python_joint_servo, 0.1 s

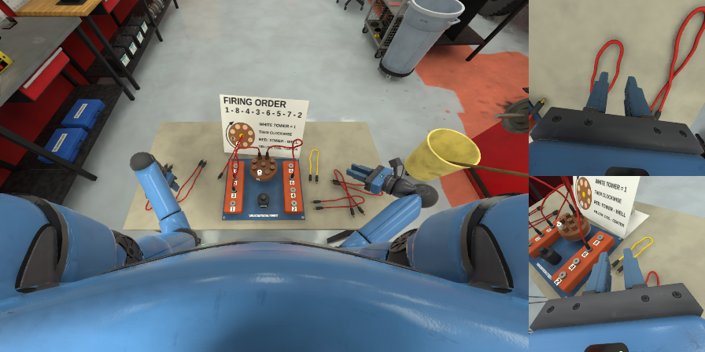R joints 53 -1 114 67 -105 109, 432 -348 221, 66 61 -44, 68 -73 0, 23. L joints 32 8 100 0 -108 -45, 419 427 76, 0 0 -100, 23 97 0, 28. Torso joints 806. Base. Head 0 63. Camera 93 0 832, 45 0 -89, 0 -100 0
right.servo_j([0.918, -0.012, 1.994, 1.175, -1.831, 1.907])
right.gripper.move(0.023)
left.servo_j([0.559, 0.135, 1.752, 0.004, -1.884, -0.787])
left.gripper.move(0.028)
torso.move(0.806)
base.move(0.000, 0.000, 0.000)
head.move(0.000, 1.099)

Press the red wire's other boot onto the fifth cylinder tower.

right.servo_j([0.918, -0.011, 1.993, 1.176, -1.832, 1.907])
left.servo_j([0.545, 0.153, 1.755, 0.002, -1.923, -0.712])
left.gripper.move(0.023)
